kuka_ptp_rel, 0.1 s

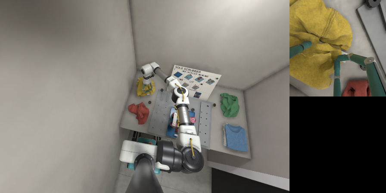R joints 77 0 -94 43 -93 87 22, 579 71 829, -17 -7 -98, -92 -35 19, 45, tips 0 -78 200, 4 2 197, -5 1 197. Torso joints 400. Base. Camera 50 7 1901, 40 7 -92, 16 -99 0

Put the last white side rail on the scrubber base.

PTP_REL {A1 0.21, A2 1.00, A3 -0.03, A4 2.19, A5 -0.45, A6 -0.81, A7 1.21}
GRIP(30.3)
